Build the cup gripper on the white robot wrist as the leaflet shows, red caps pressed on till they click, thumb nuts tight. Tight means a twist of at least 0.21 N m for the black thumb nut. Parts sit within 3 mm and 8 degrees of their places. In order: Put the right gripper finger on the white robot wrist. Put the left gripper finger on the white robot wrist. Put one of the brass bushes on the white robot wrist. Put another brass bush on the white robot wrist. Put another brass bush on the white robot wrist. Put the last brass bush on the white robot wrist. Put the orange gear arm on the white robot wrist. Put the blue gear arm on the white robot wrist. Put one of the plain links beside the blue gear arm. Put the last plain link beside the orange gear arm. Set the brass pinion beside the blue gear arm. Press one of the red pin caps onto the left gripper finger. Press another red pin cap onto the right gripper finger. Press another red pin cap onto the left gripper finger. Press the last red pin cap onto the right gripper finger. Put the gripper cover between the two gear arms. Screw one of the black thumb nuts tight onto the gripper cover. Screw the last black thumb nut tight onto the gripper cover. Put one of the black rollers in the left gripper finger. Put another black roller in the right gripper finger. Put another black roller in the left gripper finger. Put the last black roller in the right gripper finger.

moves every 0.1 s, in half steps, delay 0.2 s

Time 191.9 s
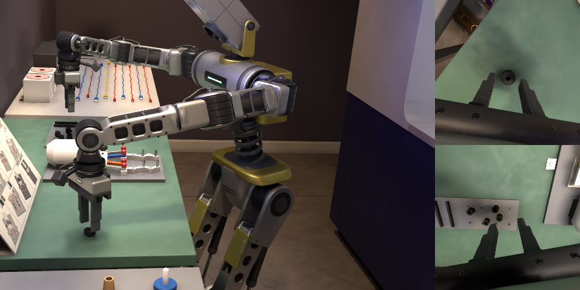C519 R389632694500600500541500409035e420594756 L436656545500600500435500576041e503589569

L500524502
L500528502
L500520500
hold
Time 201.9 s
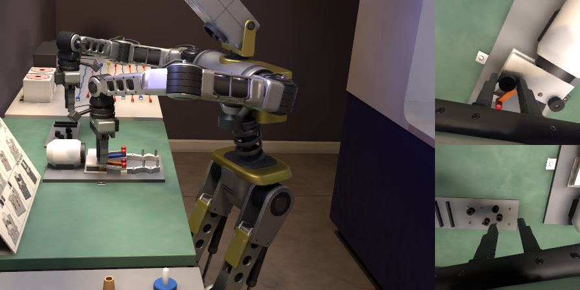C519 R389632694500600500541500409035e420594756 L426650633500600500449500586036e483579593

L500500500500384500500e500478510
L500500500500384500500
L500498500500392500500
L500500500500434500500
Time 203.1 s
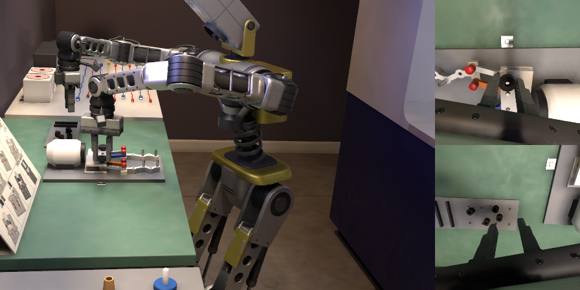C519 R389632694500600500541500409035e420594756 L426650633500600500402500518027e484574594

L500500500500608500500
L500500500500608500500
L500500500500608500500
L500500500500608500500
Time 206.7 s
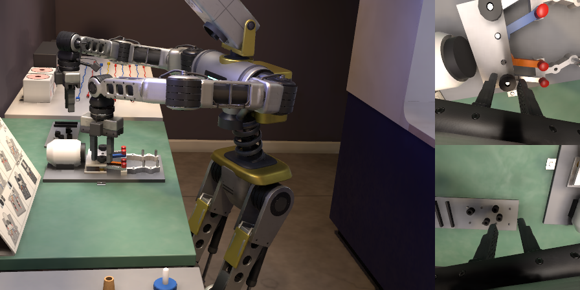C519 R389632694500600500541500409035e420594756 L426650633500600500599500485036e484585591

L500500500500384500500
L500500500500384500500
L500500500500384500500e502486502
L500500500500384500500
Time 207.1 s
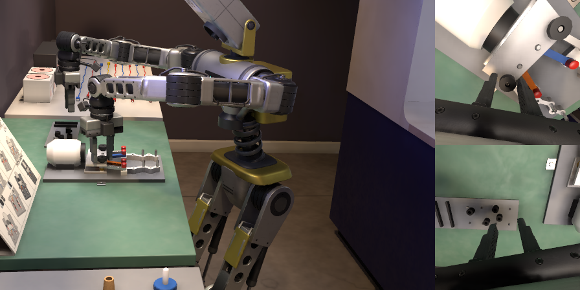C519 R389632694500600500541500409035e420594756 L426650633501600500574500567036e483583591

L500500500500384500500
L500500500500384500500
L500500500498384500500
L500500500498384500500
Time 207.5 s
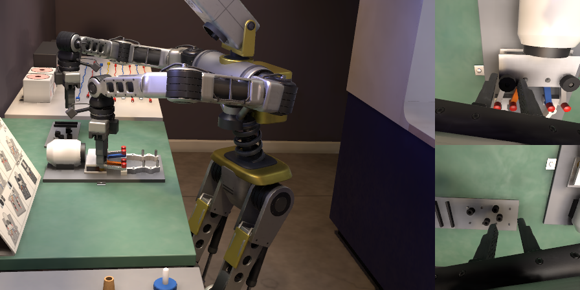C519 R389632694500600500541500409035e420594756 L426650633500600501494499600036e484581592

L500500500500384500500e501478508
L500500500500384500500
L500498500500384500500
L500498500500384500500
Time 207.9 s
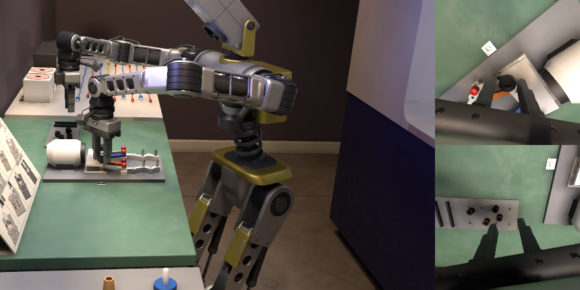C519 R389632694500600500541500409035e420594756 L426650633500600500418500558036e483577593

L500500500500392500500
L500500500500434500500
L500500500500478500500
hold
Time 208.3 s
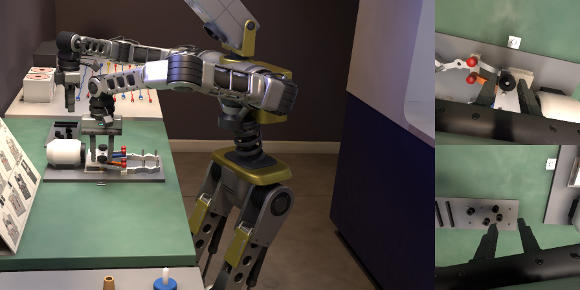C519 R389632694500600500541500409035e420594756 L426650633500600500402500480036e483573595

hold
L500500500500550500479
L500500500500600500500
L500502500500616500500
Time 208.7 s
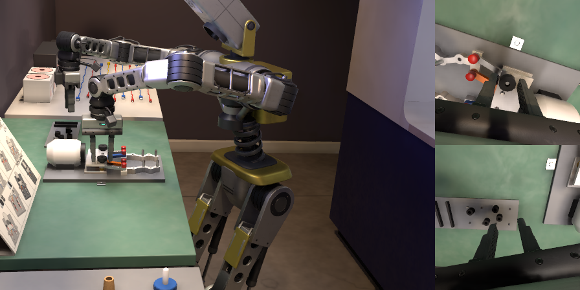C519 R389632694500600500541500409035e420594756 L426650633500600500402500482034e484573595

L500502500500616500500
L500502500500616500500
L500502500500616500500
L500502500500616500500
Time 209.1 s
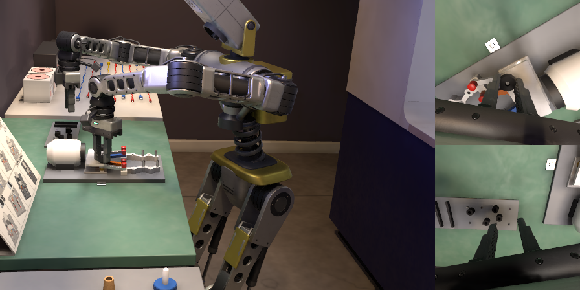C519 R389632694500600500541500409035e420594756 L426650633500600500423500564025e484577593

L500502500500616500500
L498502500500616500500
L498502500500616500500
L498502502500616500500
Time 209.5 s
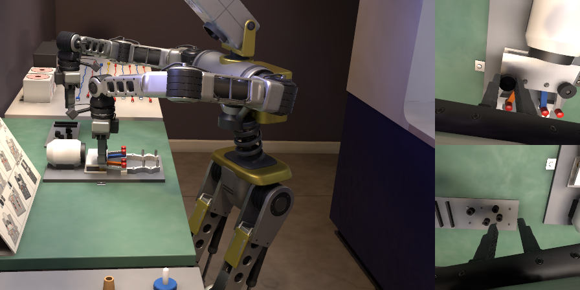C519 R389632694500600500541500409035e420594756 L426650633500600500501500600025e484580592

L500502502500616500500
L500502502500616500500
L500502502500616500500e498504502
L500502502500618500500
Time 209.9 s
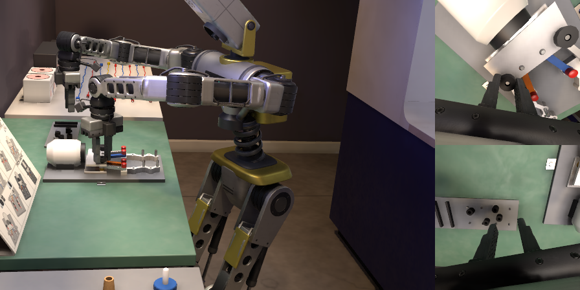C519 R389632694500600500541500409035e420594756 L426650633500600500579500562025e484583591

L500502502500618500500
L500502502500616500500
L500502502500616500500
L500502502500616500500
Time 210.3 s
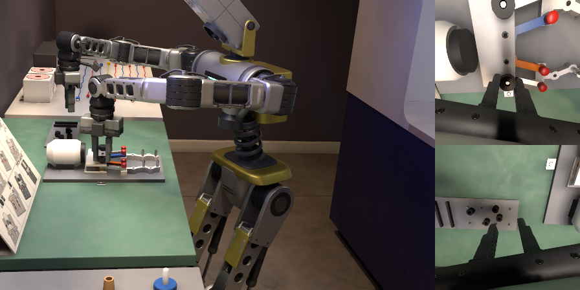C519 R389632694500600500541500409035e420594756 L426650633500600500597500477025e484585591

L500502502500616500500
L502502502500616500500
L502502502500616500500
L502502500500618500500
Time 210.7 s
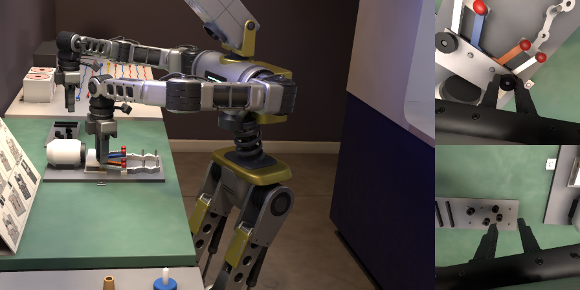C519 R389632694500600500541500409035e420594756 L426650633500600500544500410025e484587590

L502502500500610500500
L502502500500566498500
L502502500500522498500
hold
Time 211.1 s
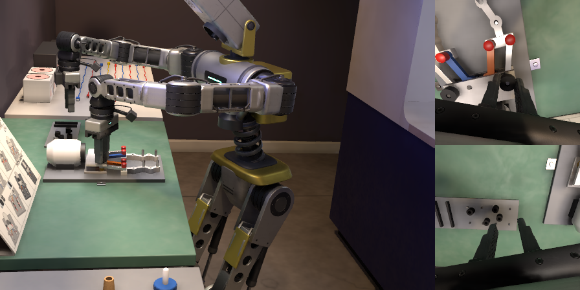C519 R389632694500600500541500409035e420594756 L426650633500600500464500407025e484588590

hold
L500502500500450500515
L500502500500400500511e500490502
L500500500500384500500
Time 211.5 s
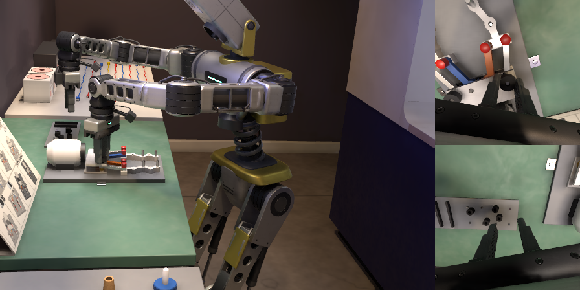C519 R389632694500600500541500409035e420594756 L426650633500600500465500406025e484588590

L500498500500384500500
L500500500500384500500
L500500500500384500500
L500500500500384500500
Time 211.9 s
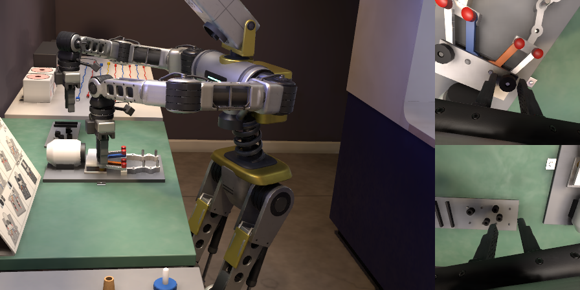C519 R389632694500600500541500409035e420594756 L426650633500600500550500413036e483587590

L500500500500384500500
L500500500500384500500e502488500
L500500500500384502500
L500498500500384502500
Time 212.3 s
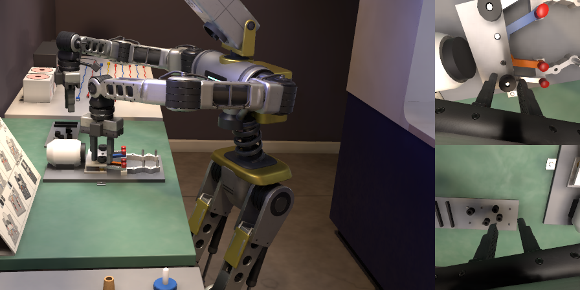C519 R389632694500600500541500409035e420594756 L426650633501600500599499484036e483586591

L500498500500384500500
L500500500500384500500
L500502500500384500500
L500500500500384500500e501482504
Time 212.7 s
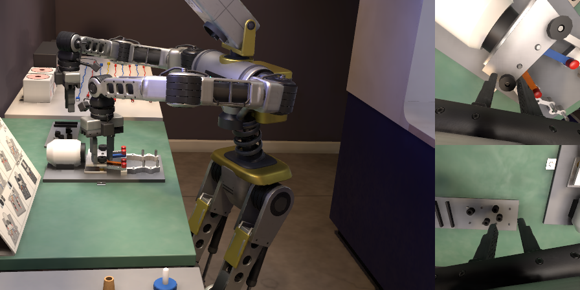C519 R389632694500600500541500409035e420594756 L426650633500600500574500567036e483583591

L500498500500384500500
L500500500500384500500
L500500500500384500500
L500500500500384500500
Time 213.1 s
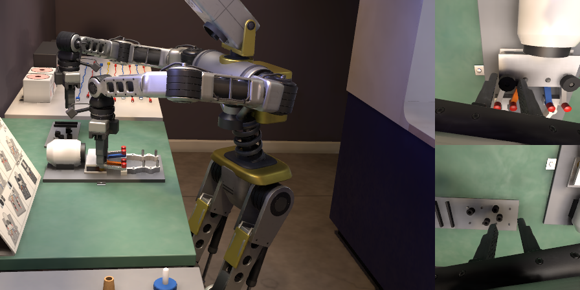C519 R389632694500600500541500409035e420594756 L426650633500600500494500600036e483580592

L500500500500384500500
L500500500500384500500
L500500500500384500500
L500500500500384500500
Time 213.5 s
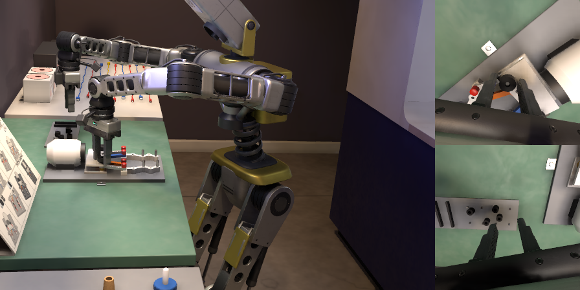C519 R389632694500600500541500409035e420594756 L426650633500600500419500558036e483578593

L500500500498392500500
L500500500500434500500
L500500500500478500500
hold
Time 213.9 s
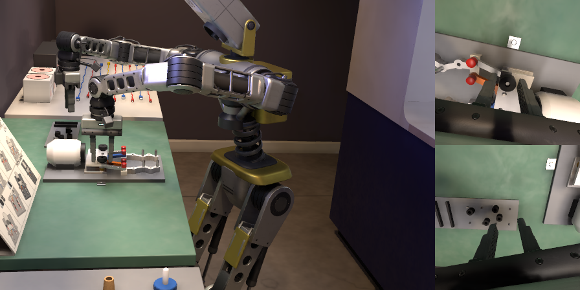C519 R389632694500600500541500409035e420594756 L426650633500600500402500481036e483575594

hold
L500500500500546500479
L500500500500592500500
L500500500500606500500
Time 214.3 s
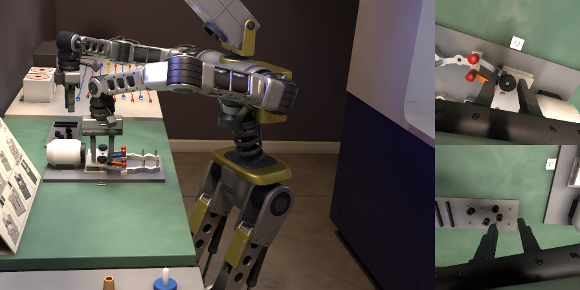C519 R389632694500600500541500409035e420594756 L426650633500600500402500481036e483574595

L500500500500606500500
L500500500500608500500
L500500500500608500500
L500500500500608500500e498506500
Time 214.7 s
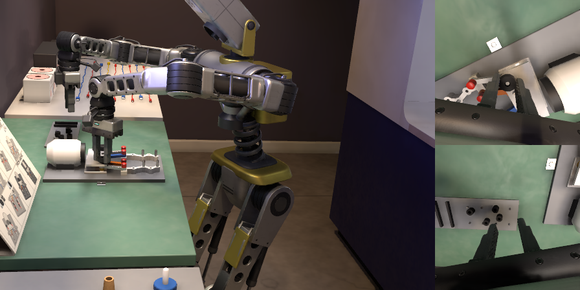C519 R389632694500600500541500409035e420594756 L426650633500600500419500558027e484578593

L498500500500608500500
L498500500500606500500
L498500500500606500500
L498500500500608500500
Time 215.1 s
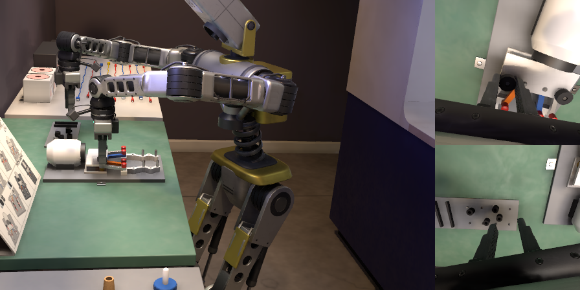C519 R389632694500600500541500409035e420594756 L426650633500600500488500599027e484580592

L498500502500608500500
L498500502500608500500
L500500502500608500500
L500500502500606500500
